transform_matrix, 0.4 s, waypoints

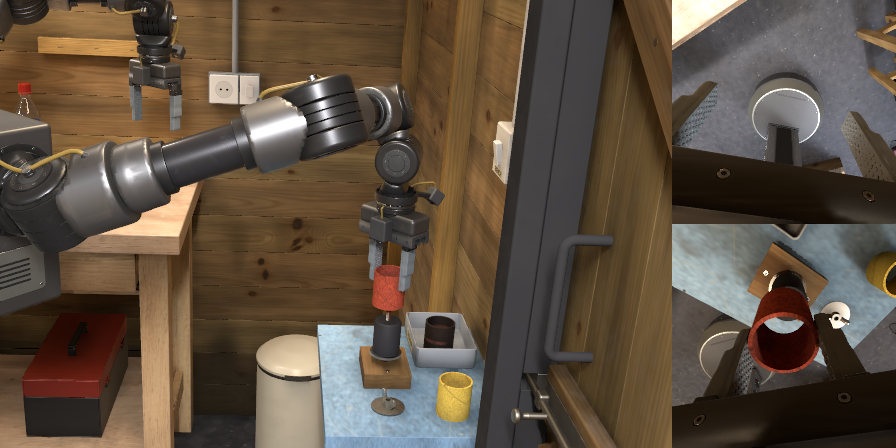R 552 -488 182, 0 0 -100, -6 -100 0, 52. L 594 153 334, 0 0 -100, 0 -100 0, 110. Camera -540 -1202 730, 75 57 -33, 62 -78 5
right matrix: 0.998 -0.064 0.002 0.552 -0.064 -0.998 0.005 -0.488 0.002 -0.005 -1.000 0.182; gripper: 0.052
left matrix: 1.000 0.000 0.001 0.594 0.000 -1.000 0.000 0.153 0.001 0.000 -1.000 0.334; gripper: 0.110

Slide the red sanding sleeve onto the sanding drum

right matrix: 0.998 -0.062 -0.001 0.548 -0.062 -0.998 -0.001 -0.492 -0.001 0.001 -1.000 0.149; gripper: 0.050
left matrix: 1.000 0.000 0.000 0.595 0.000 -1.000 0.000 0.154 0.000 0.000 -1.000 0.333
